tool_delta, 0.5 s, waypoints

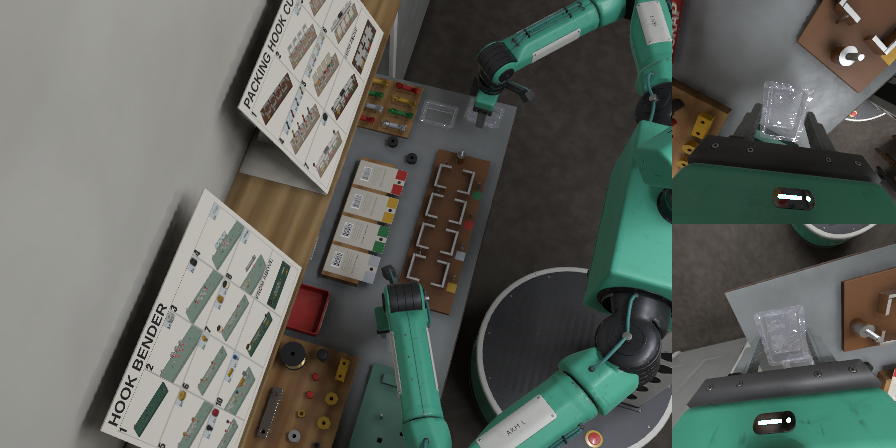R 302 1703 1075, 0 100 0, -37 0 -93, 63. L 70 1704 508, -1 100 0, 99 1 11, 63. Base. Camera 1755, -4 91 41, 100 4 0

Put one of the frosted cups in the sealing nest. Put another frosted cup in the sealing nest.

R492632446500500495498 L533520467500500550498 B500500500
